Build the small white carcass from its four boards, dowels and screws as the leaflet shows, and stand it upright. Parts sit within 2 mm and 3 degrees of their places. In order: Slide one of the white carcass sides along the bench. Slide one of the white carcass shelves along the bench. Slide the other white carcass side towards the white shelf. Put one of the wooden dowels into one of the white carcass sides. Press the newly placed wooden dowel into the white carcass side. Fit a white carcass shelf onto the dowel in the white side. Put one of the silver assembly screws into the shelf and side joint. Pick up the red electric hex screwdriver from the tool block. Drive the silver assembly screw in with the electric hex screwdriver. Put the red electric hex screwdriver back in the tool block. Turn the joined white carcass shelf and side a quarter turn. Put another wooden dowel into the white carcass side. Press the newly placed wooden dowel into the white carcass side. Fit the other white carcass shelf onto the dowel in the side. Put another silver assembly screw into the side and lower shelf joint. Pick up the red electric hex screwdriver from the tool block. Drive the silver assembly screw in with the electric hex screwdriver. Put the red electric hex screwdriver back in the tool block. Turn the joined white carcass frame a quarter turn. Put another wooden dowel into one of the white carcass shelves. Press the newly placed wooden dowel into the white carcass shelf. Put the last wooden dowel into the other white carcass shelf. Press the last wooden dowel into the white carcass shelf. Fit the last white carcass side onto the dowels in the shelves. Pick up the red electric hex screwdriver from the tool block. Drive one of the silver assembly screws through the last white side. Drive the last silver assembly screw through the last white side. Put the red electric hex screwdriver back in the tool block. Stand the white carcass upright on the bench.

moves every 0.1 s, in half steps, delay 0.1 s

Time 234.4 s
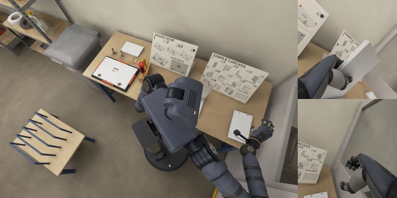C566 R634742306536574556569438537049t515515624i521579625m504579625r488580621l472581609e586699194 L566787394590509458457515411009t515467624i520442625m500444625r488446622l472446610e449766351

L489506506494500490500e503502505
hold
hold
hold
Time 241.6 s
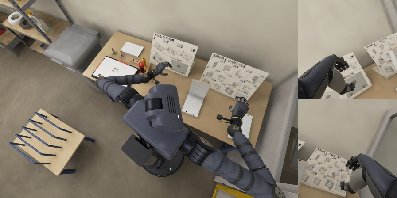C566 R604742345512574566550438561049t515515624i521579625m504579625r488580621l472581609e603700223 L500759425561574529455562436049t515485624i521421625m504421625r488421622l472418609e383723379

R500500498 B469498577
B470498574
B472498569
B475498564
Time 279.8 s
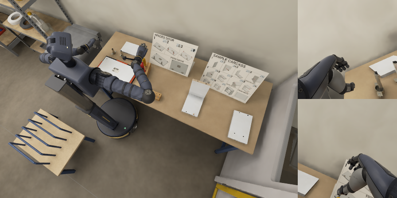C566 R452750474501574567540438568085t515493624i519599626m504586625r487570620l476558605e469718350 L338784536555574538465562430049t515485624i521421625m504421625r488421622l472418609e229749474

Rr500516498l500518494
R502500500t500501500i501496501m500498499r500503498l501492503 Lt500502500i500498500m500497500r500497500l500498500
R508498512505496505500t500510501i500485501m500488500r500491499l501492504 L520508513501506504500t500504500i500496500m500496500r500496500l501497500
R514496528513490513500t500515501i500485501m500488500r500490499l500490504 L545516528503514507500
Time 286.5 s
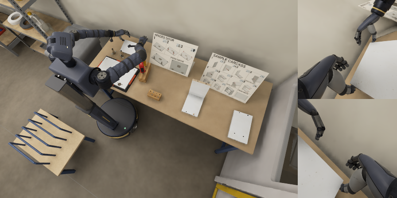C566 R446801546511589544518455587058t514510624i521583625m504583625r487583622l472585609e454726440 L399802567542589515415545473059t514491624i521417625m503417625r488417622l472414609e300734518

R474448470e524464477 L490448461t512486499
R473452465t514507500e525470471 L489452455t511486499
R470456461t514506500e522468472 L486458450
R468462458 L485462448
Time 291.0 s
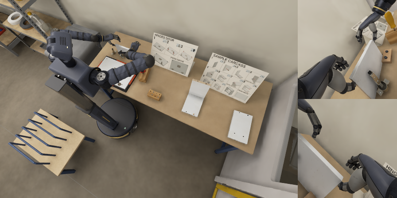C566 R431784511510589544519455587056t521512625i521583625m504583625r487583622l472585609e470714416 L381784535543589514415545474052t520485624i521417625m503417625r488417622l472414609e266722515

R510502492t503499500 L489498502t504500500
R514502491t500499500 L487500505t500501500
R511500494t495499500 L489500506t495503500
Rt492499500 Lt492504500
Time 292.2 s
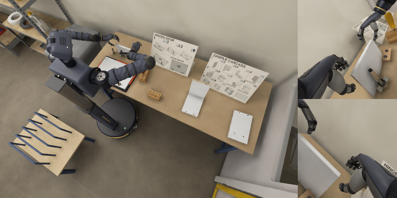C566 R434784510509589544519455587057t515510624i521583625m504583625r487583622l472585609e471714413 L378784536543589514415545473057t516489624i521417625m503417625r488417622l472414609e263722514

hold
hold
hold
hold
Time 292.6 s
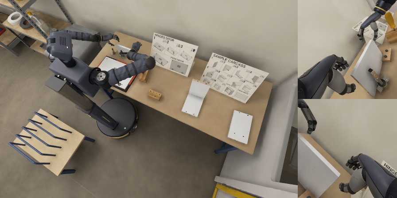C566 R434784510510589544519455587057t515510624i521583625m504583625r487583622l472585609e471714413 L378784536543589514415545473057t516489624i521417625m503417625r488417622l472414609e263722514

hold
hold
hold
hold
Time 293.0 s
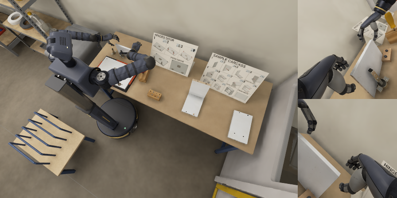C566 R434784510510589544519455587057t515510624i521583625m504583625r487583622l472585609e471714413 L378784536543589514415545473057t516489624i521417625m503417625r488417622l472414609e263722514

hold
hold
R500490498 L500490502
R503480497 L496476501
R507472497e502474492 L493462503
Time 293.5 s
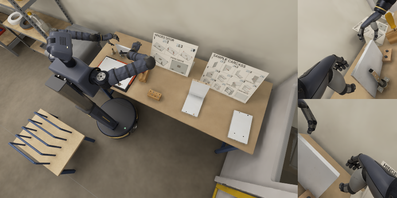C566 R434783510510589544519455587057t515510624i521583625m504583625r487583622l472585609e471714413 L378783537543589514415545473057t516489624i521417625m503417625r488417622l472414609e263721514

R507468495 L493456503500498502500t499496500i500504500m501504500r500504500l500504500
R514460493 L506454493495488505500t500489499i500506500m501503500
R524452491 L522460482492476508500t500497500i500503500r500503500e533446509
R537442488 L537470473489472512500t501488499i500507500m500504500e552452515
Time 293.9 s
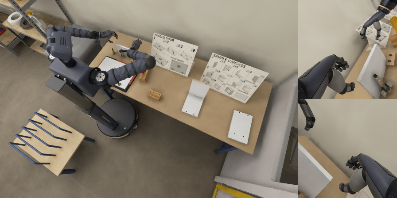C566 R437775509510589544519455587057t515510624i521583625m504583625r487583622l472585609e472708409 L378773536540590514416543467047t515483624i521421625m504420625r488420622l472418609e263712514

R547440484e510476443 L544480469488470516500t500503500i500499500m500501500e572458518
R544444485e510486443 L550490466488470518500
R536458487e506486456 L550502466488470518500
R522472495 L552506466486470519500
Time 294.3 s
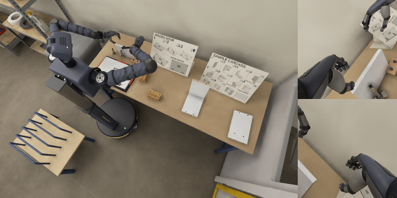C566 R446762505509589545519454587057t515510624i521583625m504583625r487583622l472585609e474703398 L387770529526596513422529445047t515484624i521422625m504422625r488421622l472418609e278703518

L552514468486470519500
L549518472486472519500
L544524477485476521500
L534526483487478520500e583494487
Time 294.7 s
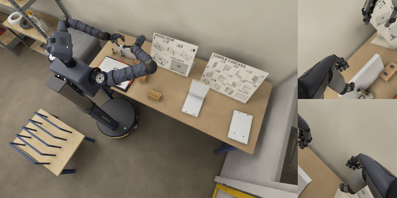C566 R448760505509589544519455587057t515510624i521583625m504583625r487583622l472585609e475701395 L398774522510599506433511426049t515485624i521421625m504421625r488421622l472418609e300699519

L525524489491482514500
L513514497494490507500
hold
L500500500500500500500
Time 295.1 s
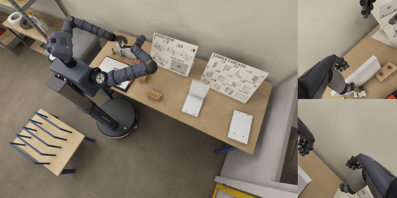C566 R448760505509589544519455587057t515510624i521583625m504583625r487583622l472585609e475701395 L402778520500600500441500419049t515485624i521421625m504421625r488421622l472418609e313699517

hold
L500504500
L500526502
L498548502
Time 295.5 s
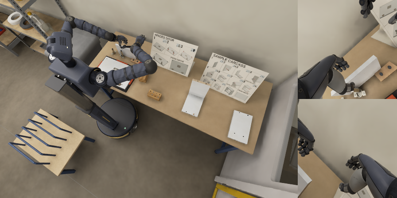C566 R447760505509589544519455587057t515510624i521583625m504583625r487583622l472585609e475701395 L402779520500600500441500419049t515485624i521421625m504421625r488421622l472418609e314699517

L498558502
L498560502e512530501
L500554500
L500544498
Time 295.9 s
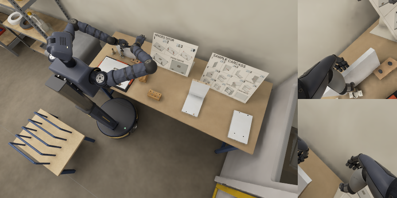C566 R447760505509589544519455587057t515510624i521583625m504583625r487583622l472585609e475701395 L402792521500600500441500419049t515485624i521421625m504421625r488421622l472418609e316706517

L500536498
L500528500
L500516502
L498506500
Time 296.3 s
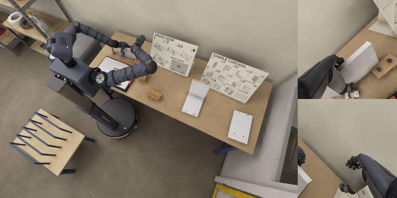C566 R447760505509589544519455587057t515510624i521583625m504583625r487583622l472585609e475701395 L402799520500600500441500419049t515485624i521421625m504421625r488421622l472418609e318712517

hold
hold
Lt500496500i500504500m500504500r500504500l500505500
Lt500495500i500505500r500505500l500506500
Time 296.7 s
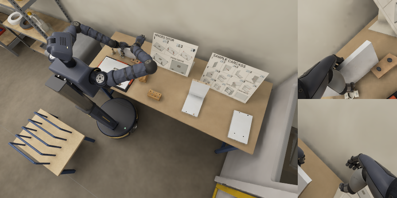C566 R447760505509589544519455587057t515510624i521583625m504583625r487583622l472585609e475701395 L402800520500600500441500419049t515485624i521421625m504421625r488421622l472418609e317713517

Li500505500m500505500r500506500l500506500
Lt500496500i500505500m500504500r500506500l500506500
Li500504500m500504500r500506500l500506500
Lt500497500i500504500m500504500r500506500l500506500
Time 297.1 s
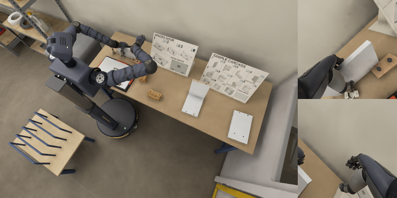C566 R447760505509589544519455587057t515510624i521583625m504583625r487583622l472585609e475701395 L402800520500600500441500419037t515479624i521428625m504428625r488428622l472427609e317713517

Lt500497500i500504500m500504500r500506500l500505500
Lt500497500i500504500m500504500r500506500l500505500
Lt500496500i500504500m500504500r500506499l500505500
Li500504500m500504500r500506499l501505500
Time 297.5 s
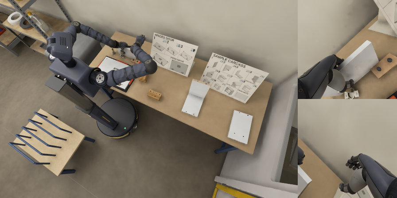C566 R447760505509589544519455587057t515510624i521583625m504583625r487583622l472585609e475701395 L402799520500600500441500419028t516476624i521433625m504433625r488436622l472434609e317713517

Lt499496500i500504500m500504500r500506500l501505500
Lt499496500i500504500m500504500l500505500
Lt500496500i500504500m500504500r500505500l500504500
Lt500496500i500504500m500504500r500505500l500504500
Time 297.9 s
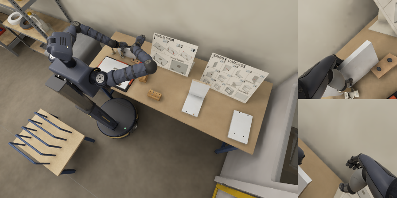C566 R447760505509589544519455587057t515510624i521583625m504583625r487583622l472585609e475701395 L402799520500600500441500419019t515471624i521438625m504438625r488442622l472440609e317713517

Lt500496500i500505500m500504500r500506500l500505500
Lt500501500i500505500m499505500r500500499l500505500
L500500500i501500500m499505500r500499499
Lm500505500
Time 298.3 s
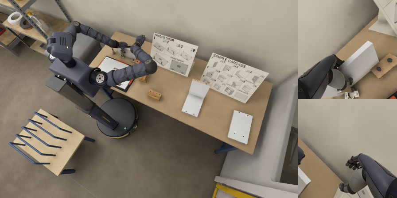C566 R447760505509589544519455587057t515510624i521583625m504583625r487583622l472585609e475701395 L402799520500600500441500419014t515471625i521441626m504443625r488445622l472446609e317713517

Lt501488497i500506498m500501499r500501500
Lt503469489i499517494m501506496r500503499
Lt506455477i498525489m501511493r501505498
Lt507454473i498528486m501514493r501506497
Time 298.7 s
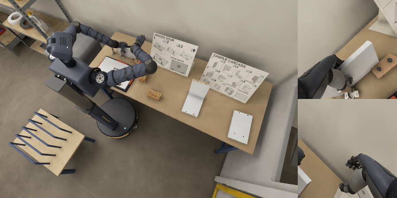C566 R447760505509589544519455587057t515510624i521583625m504583625r487583622l472585609e475701395 L402799520500600500441500419010t515468624i522442626m504443625r488445621l472447609e317713517

Lt506454472i497529485m501515492r501507497l500501500
Lt506455473i498530485l501502499
Ll501503499
hold
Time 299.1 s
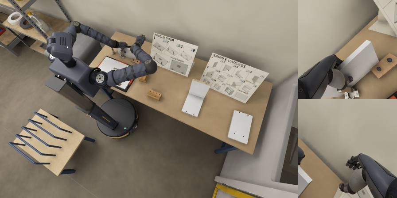C566 R447760505509589544519455587057t515510624i521583625m504583625r487583622l472585609e475701395 L402799520500600500441500419009t516467624i521442626m506443625r488446621l473448609e317713517

hold
R504486474507504504500 L502490502
R510470447514508509500 L503478505
R514460425520510513500 L505462505
R515454415522510513500 L503450503e496468499
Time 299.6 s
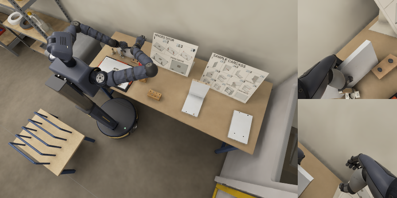C566 R448757500508587549523451584057t515510624i521583625m504583625r487583622l472585609e476704387 L402798521500600499441500419009t517467624i521441626m506444625r488447621l473449608e317712517

R515452413521510515500 L502432502e492456498
R514454417521508515500 L500418502e486446497
R512460427518508512500 L500406502e485442495
R509468441514506509500 L502398500e483442492
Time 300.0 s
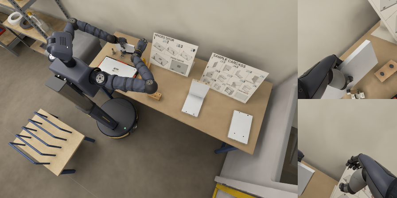C566 R452747482503578562535441573057t515510624i521583625m504583625r487583622l472585609e473712360 L403784522500600500441500419009t517467624i521441626m506444625r488447621l473449608e315703517

R503482466 L500394502e482442490
R500494490502500502500 L500396500t503455473i498531484m499515492e482444488
L500396502e485448486
L500400502e485452484
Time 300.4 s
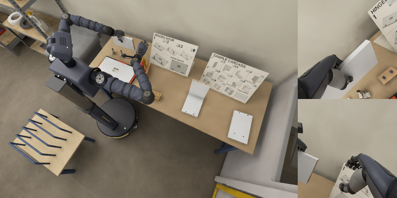C566 R453742474501574567540438568057t515510624i521583625m504583625r487583622l472585609e468716349 L403762522500600500441500419009t517467624i521441626m505444625r488447621l473449608e311690515

L500408500e489458485
L500424498e492468488
L500456498
L500486500
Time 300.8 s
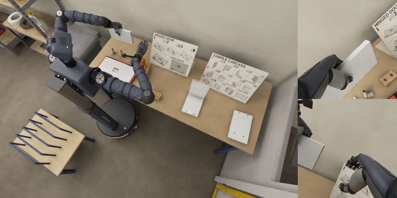C566 R453742474501574567540438568057t515510624i521583625m504583625r487583622l472585609e468716349 L403742522500600500441500419009t517467624i520441626m503444625r488447621l473449608e308681512

L500498502
Lt502455474i498531483m502514493r500504499
hold
hold
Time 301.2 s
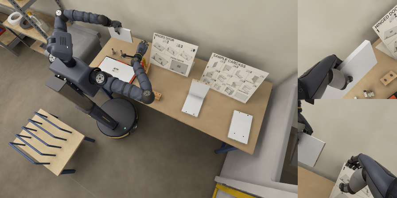C566 R453742474501574567540438568057t515510624i521583625m504583625r487583622l472585609e468716349 L403741522500600500441500419009t517467624i521441626m504444625r488447621l473449608e308681512

Li497530484r501506497
hold
L498498500
hold
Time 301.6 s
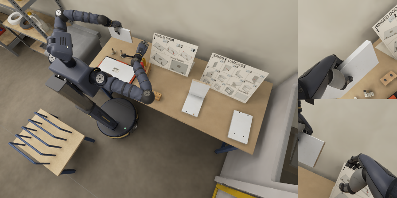C566 R453742474501574567540438568057t515510624i521583625m504583625r487583622l472585609e468716349 L403741522500600500441500419009t516467624i522442626m506444625r488447621l473449609e308681512

R498498498 L498496498
hold
B500500498
Lm499515492l502501500 B500500494
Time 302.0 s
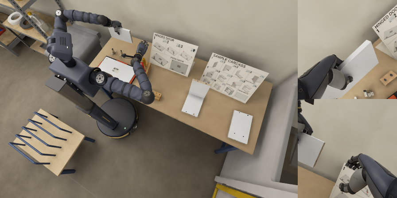C566 R453742474501574567540438568057t515510624i521583625m504583625r487583622l472585609e468716349 L403741522500600500441500419009t516467624i522442626m506444625r488447621l473449609e308680512

B500500488
B500500482
B500500475
L502498498 B500500469
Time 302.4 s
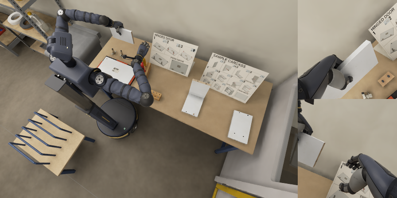C566 R456742469504574567543438566057t515510624i521583625m504583625r487583622l472585609e467716344 L408741519500600500438500422009t516467624i521442626m503444625r488447621l474449609e312680512

R500500498 L502498498500502500500 B500500464
B500500459
R500500498500502500500 Lt501455474i497531484m502514493r501505498l500501499 B500500454
L498496498 B500500448
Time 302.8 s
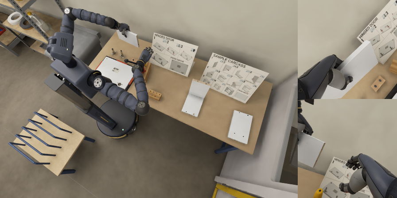C566 R464742454512574566550438561057t515510624i521583625m504583625r487583622l472585609e460716330 L422741510500600500429500430009t516467624i521442626m503444625r488447621l474449609e325681514

B500500443
B500500439
R499500496 L500498498 B500500436
L500498498 B500500432
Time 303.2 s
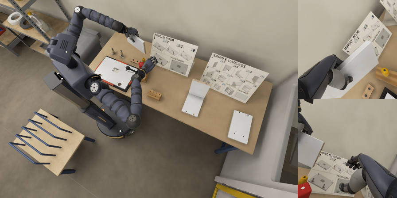C566 R472742431524574563561438550057t515510624i521583625m504583625r487583622l472585609e448716310 L441741493500600500417500444009t516467624i522442626m505444625r488447621l474449608e345681515

B500500428
B500500425
L498496498 B500500422
B500500420
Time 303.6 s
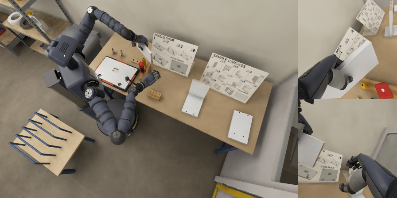C566 R477742399537574556570438536057t515510624i521583625m504583625r487583622l472585609e426716288 L460741467500600500407500464009t516467624i522442626m505444625r488447621l474449608e371681510

B500500418
R498498500 B500500417
B500500416
B500500416
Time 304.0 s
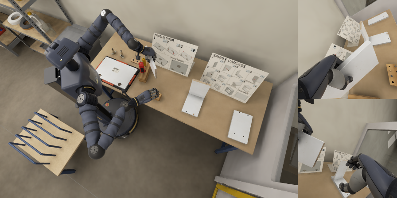C566 R473742364550574545577438517057t515510624i521583625m504583625r487583622l472585609e396716269 L474741433500600500401500488009t516467624i522442626m505444626r488447621l474449608e398681497

B500500416
B500500416
B500500417
Lt500456475i497531483m500515492l500501500 B500500419
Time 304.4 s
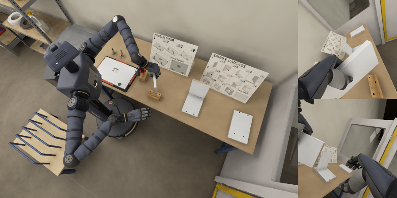C566 R460742329560574530579438496057t515510624i521583625m504583625r487583622l472585609e362716257 L479741396500600500401500514009t516467624i522442626m505444626r488447621l474449608e422681478

B500500421
B500500423
B500500426
B500500430
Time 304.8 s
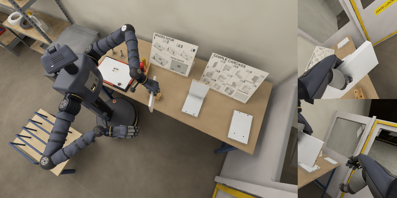C566 R441742302565574515575438478057t515510624i521583625m504583625r487583622l472585609e327716255 L475741362500600500407500537009t515467624i521442626m500445625r488447621l473449609e440681455

B500500433
B500500437
B500500441
B500500446
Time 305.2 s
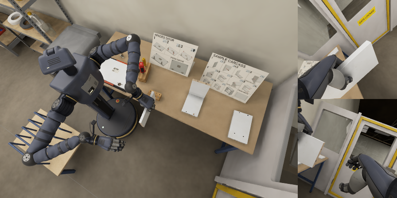C566 R420742282567574502569438463057t515510624i521583625m504583625r487583622l472585609e298716260 L465741335500600500417500555009t515467624i521442626m500445625r488447621l473449609e450681432

B500500451
R502498502 L502498502 B500500456
B500500461
B500500467
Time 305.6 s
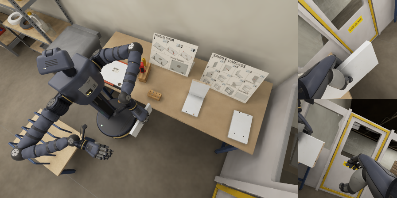C566 R402742271567574492563438453057t515510624i521583625m504583625r487583622l472585609e278716268 L455741317500600500426500567009t515467624i521442626m501445625r488447621l473449609e454681414

B500500473
L499496504m504515491l500502499 B500500478
B500500484
R502500502 L502496502 B500500491
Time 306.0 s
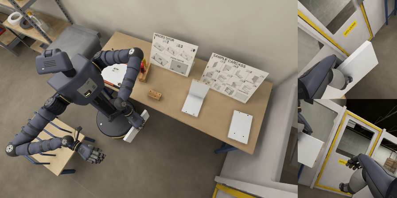C566 R392742267566574487559438448057t515510624i521583625m504583625r487583622l472585609e267716273 L449741308500600500431500573009t515467624i521442626m500445625r488447621l473449608e455681404

Lt500455475l499500500
L502498502 B504500500
B510500500
B517500500
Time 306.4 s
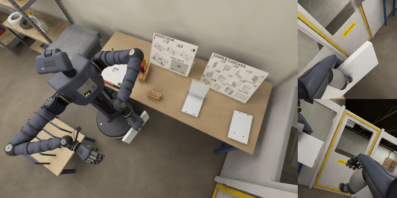C566 R392742266566574486559438448057t515510624i521583625m504583625r487583622l472585609e266716274 L448740306500600500432500573009t514468624i521442626m501445625r488447621l472449608e456681401

B523500501
Ll501500500 B529500501
B535500500
B541500500
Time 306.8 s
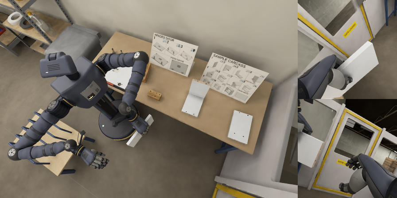C566 R401742259566574486559438448057t515510624i521583625m504583625r487583622l472585609e274716268 L457741299500600500432500573009t514468624i521443626m501445625r488447621l472449609e463681396

Ll501502500 B546500500
B551500500
B555500500
Lm504515491r501504498l500500499 B559500500
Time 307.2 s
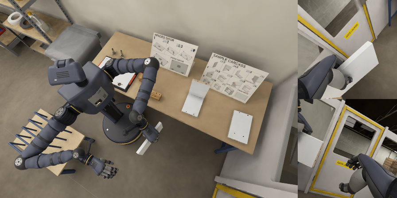C566 R417742245566574486559438448057t515510624i521583625m504583625r487583622l472585609e289716255 L474741286500600500432500573009t514468624i521443626m501445625r488447621l472449609e479681383

B563500500
Lm502514492 B566500500
Lt501454474m498511494r500505498l501503499 B568500500
B570500500
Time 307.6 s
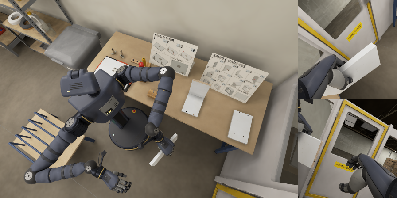C566 R439742227565574486559438448057t515510624i521583625m504583625r487583622l472585609e310716238 L496741268500600500432500573009t513469624i521444625m506445625r488446621l472448609e500681366

B571500500
B572500500
B572500500
B571500500
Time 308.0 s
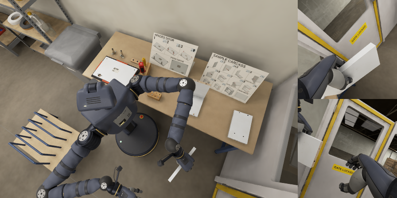C566 R464742207565574486559438448057t515510624i521583625m504583625r487583622l472585609e335716218 L520741248500600500432500573009t513469624i521444625m506445625r487446621l472448609e525681346

B570500501
B568500501
B565500500
B562500500
